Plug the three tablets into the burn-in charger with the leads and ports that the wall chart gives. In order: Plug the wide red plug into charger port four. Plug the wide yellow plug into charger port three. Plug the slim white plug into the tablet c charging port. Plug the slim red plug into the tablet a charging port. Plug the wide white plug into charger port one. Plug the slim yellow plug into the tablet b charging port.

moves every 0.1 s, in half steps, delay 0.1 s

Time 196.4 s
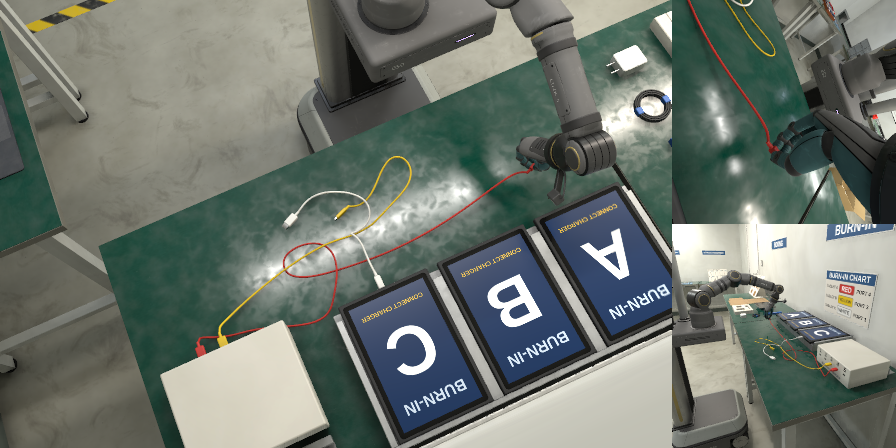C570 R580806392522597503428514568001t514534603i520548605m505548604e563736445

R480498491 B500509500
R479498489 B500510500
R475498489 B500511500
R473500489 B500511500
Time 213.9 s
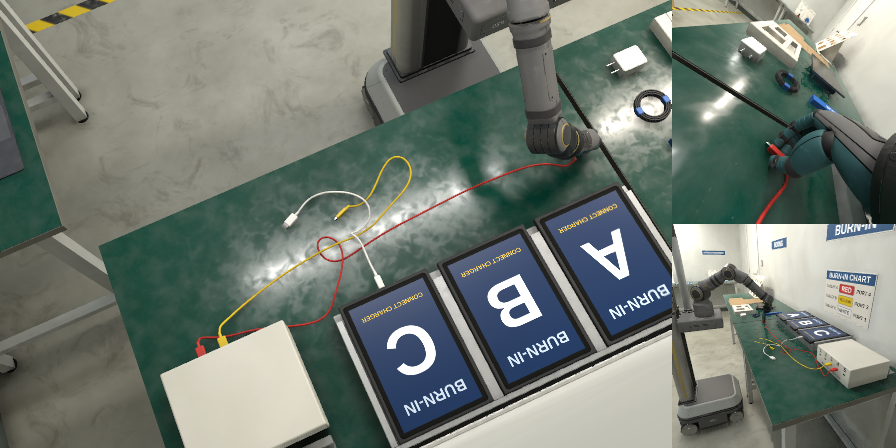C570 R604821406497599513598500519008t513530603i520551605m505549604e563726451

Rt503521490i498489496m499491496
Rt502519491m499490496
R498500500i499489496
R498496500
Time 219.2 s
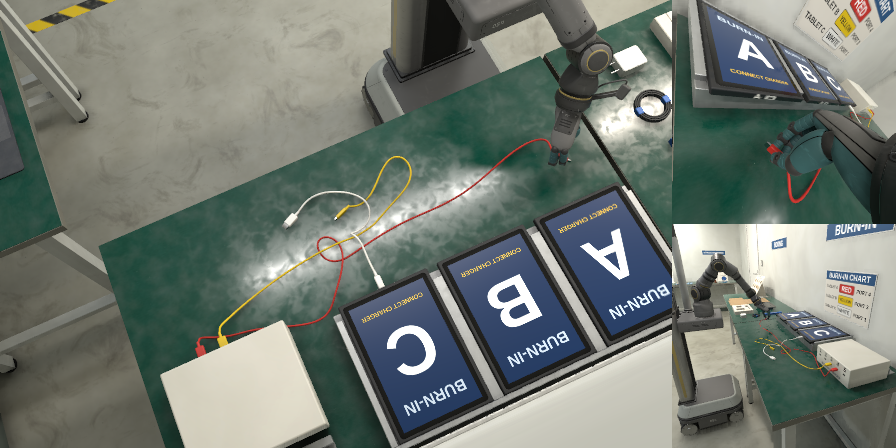C570 R595812399512599493446501416002t513533603i520548605m505547604e556714462

R496534498500542500500
R496552498500528500500t501512495i499494498m500493496
R496550498500516500500t500504499i500498500m500498499
R498534498t500499500i500501500m500501500
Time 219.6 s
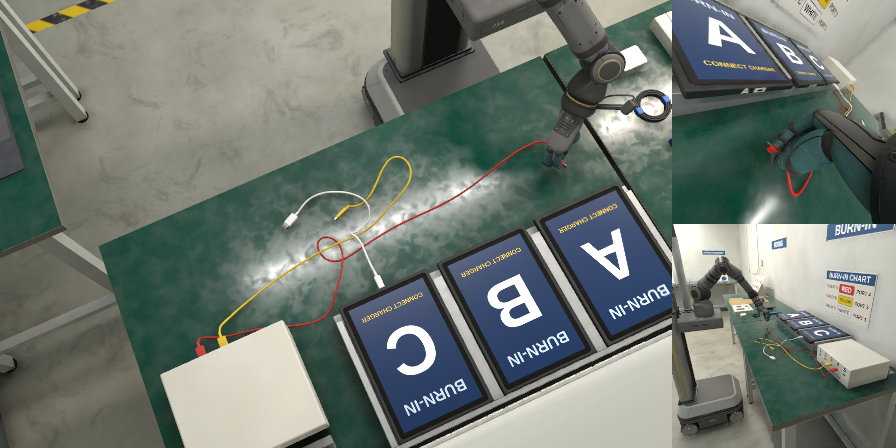C570 R594817399511599491430501429002t513533603i520548605m505547604e559719456

Rt500499500i500501500
Rt500498500i500502500m500502500
Rt500498500i500503500m500502500
Rt500494500i500506500m500506500
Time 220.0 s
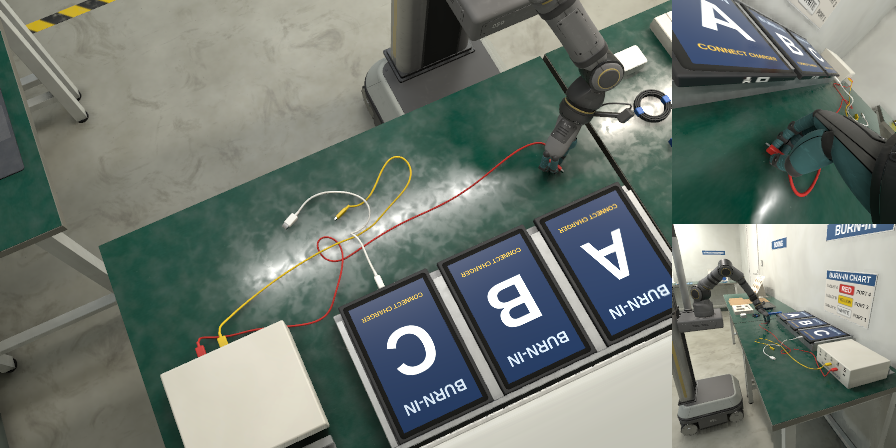C570 R594820399511599490428501431006t513531604i520550605m505549604e560720455

Rt500492500i500507500m500508500
Rt500492501m500506501
Rm500504501
R500496500
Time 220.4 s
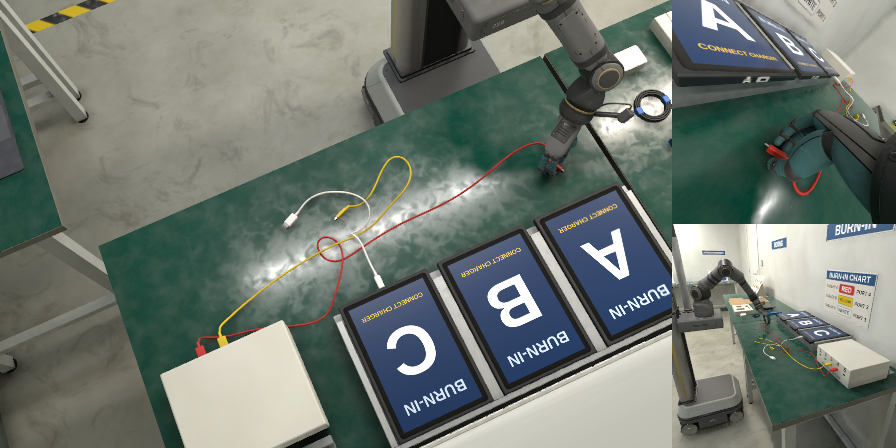C570 R594820399511599490428501431021t513523604i520557605m505556604e560720455

R500486500t500498500i500501500m500502501
R498470500m500502501
R500456500
R500450500
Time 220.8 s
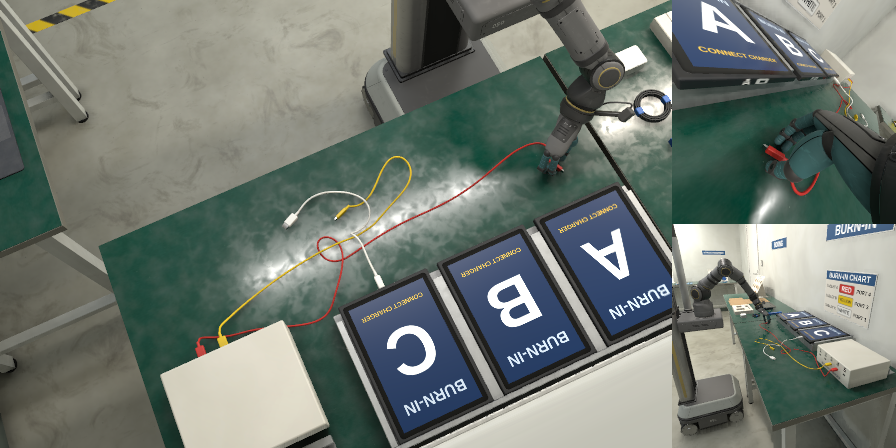C570 R594818399511599490428501431024t513521604i520558605m505558605e560718457

R500460500
hold
hold
hold
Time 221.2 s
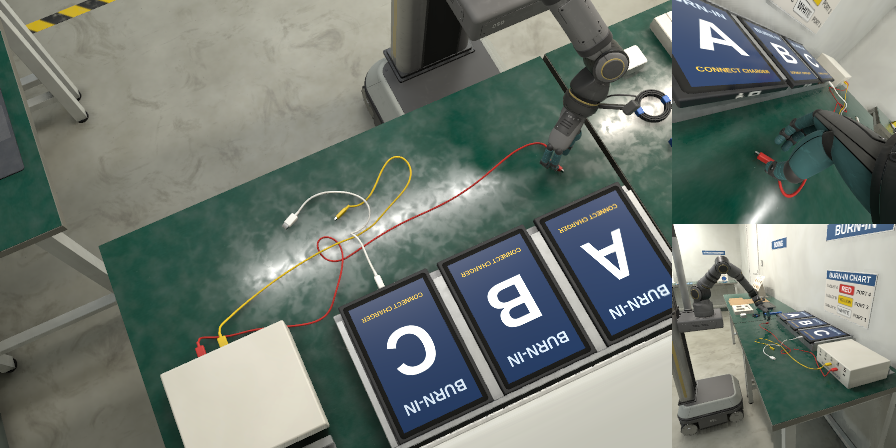C570 R594812399511599490428501430025t512521604i520558605m505558606e559715459

hold
hold
R500498498496456506500t500503500m500498499e481488515
R500498496491414510500t501507499i499498500m500496499
R498498498487376513500t500502500i499500500m500498499
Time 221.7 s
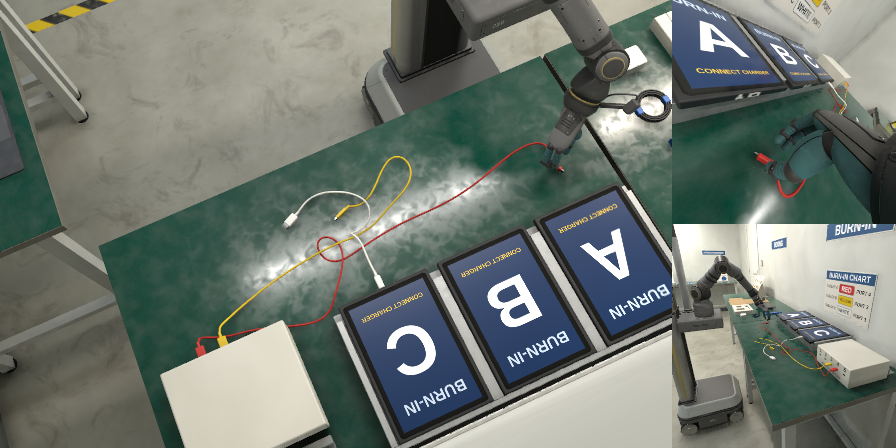C570 R594812399510599490434500425023t513522604i520558605m505558605e558714461

R500500502485358515500t500499500i500499500m500501500e441476547
R500502506485350515500
R500502508485346515500
R500502508487346515500
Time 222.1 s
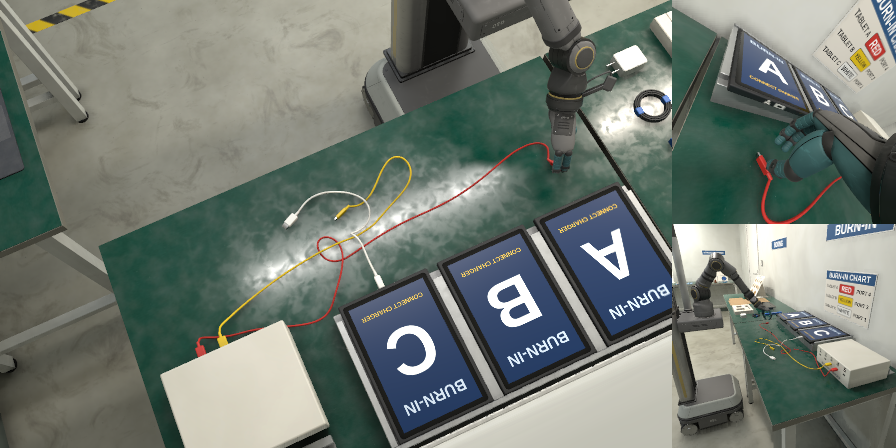C570 R595812398510599489497490401022t513522604i520557605m505557605e549711467

R498502508485346515500
R494502504485348517500
R492502502483348515500e415584481
R490502499483348515500
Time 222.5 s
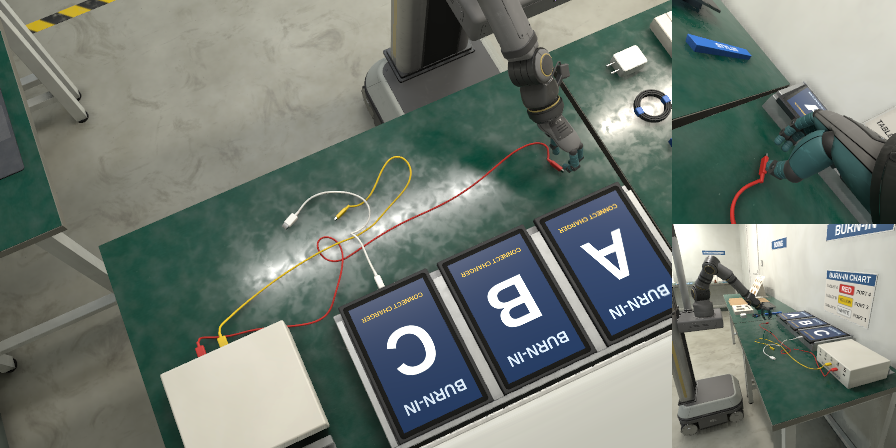C570 R595812399510599490569486429023t513522604i520557605m505558605e534720467

R492502500483348515500
R494500500483346513500
R496500500485348515500
R496502500485348515500
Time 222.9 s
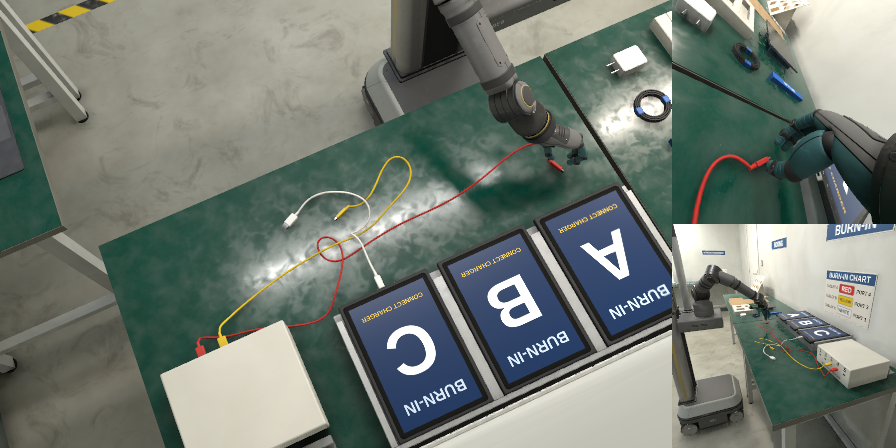C570 R595812399510599489599490499023t513522604i520557605m505558605e532732460

R498502496487354515500
R501504480495382516500
R504506464505418516500
R504506466
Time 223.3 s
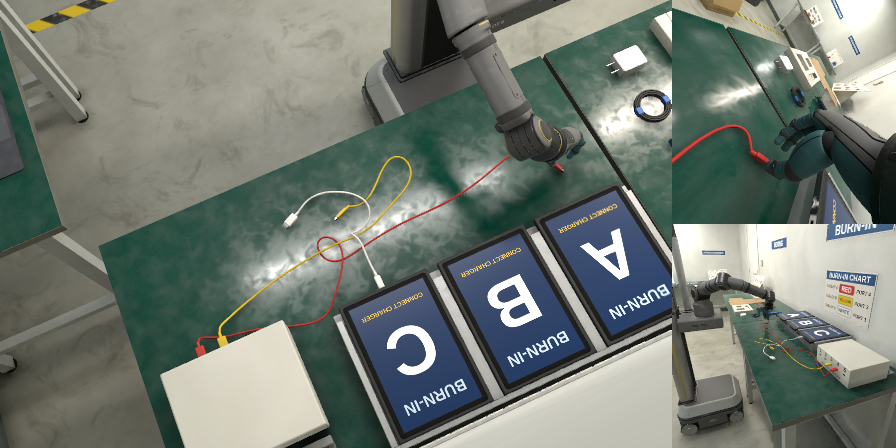C570 R594812398510599490576499565023t513522604i520557605m505558605e543741449

hold
R503502490502492504500
hold
hold
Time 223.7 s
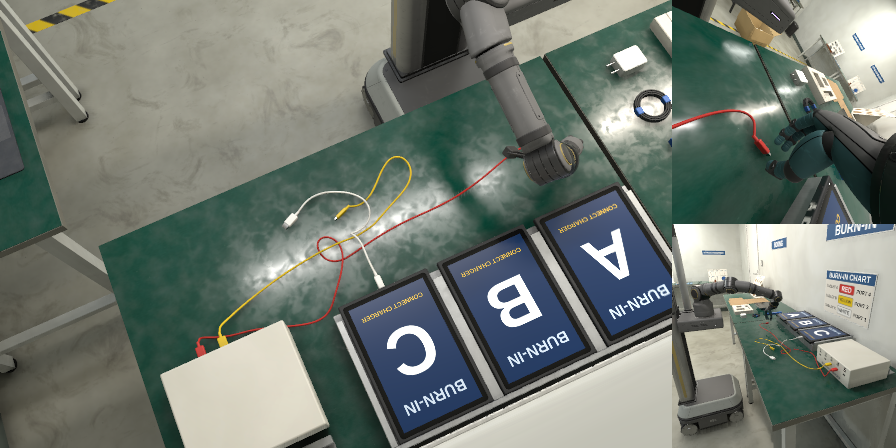C570 R595813394507600494567500574023t513522604i520557605m505558605e549745445

hold
R497514516502500502500t500502500i500498500m500498500
R496526530502502502500t500503500i500499500m500499500
R494536532t501512497i499495499m500495498
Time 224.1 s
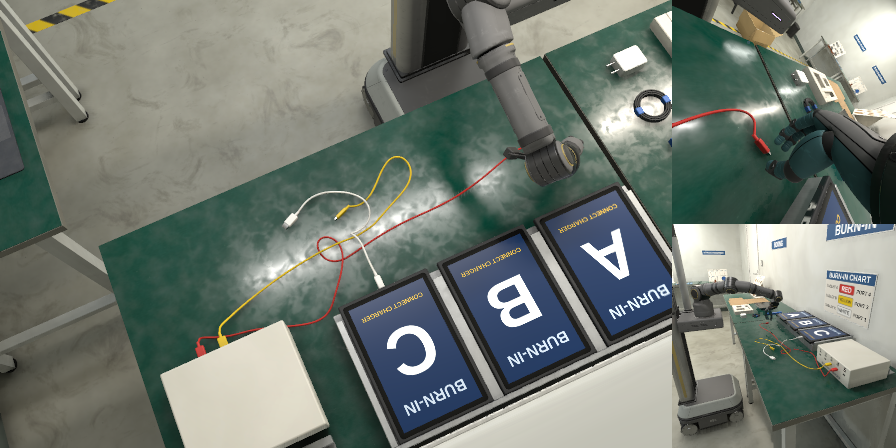C570 R595814395506600494567500574021t513523604i520556605m505557605e549745446

R497538524t500503500i500497500m500496500
R497532512t500502501i500496501
R500526504m500498502
R500518500t500503499i500498499m500499499
